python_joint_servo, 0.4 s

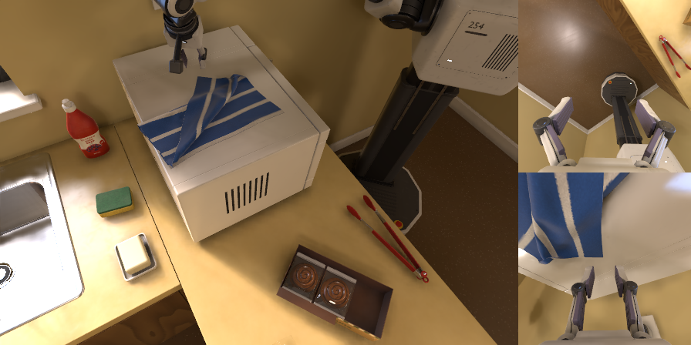R joints 141 49 45 -50 -98 -45, 440 -732 338, -32 -8 -94, 22 -97 1, 34. L joints 155 0 86 0 -69 0, 563 247 400, 0 0 -100, 0 -100 0, 96. Torso joints 774. Camera 1034 -419 844, -54 -12 -84, -27 96 4
right.servo_j([2.459, 0.850, 0.788, -0.871, -1.717, -0.791])
right.gripper.move(0.034)
left.servo_j([2.705, 0.004, 1.500, -0.002, -1.203, -0.001])
left.gripper.move(0.096)
torso.move(0.774)

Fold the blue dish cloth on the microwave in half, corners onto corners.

right.servo_j([2.464, 0.876, 0.833, -0.876, -1.703, -0.707])
left.servo_j([2.705, 0.004, 1.501, -0.003, -1.203, -0.001])
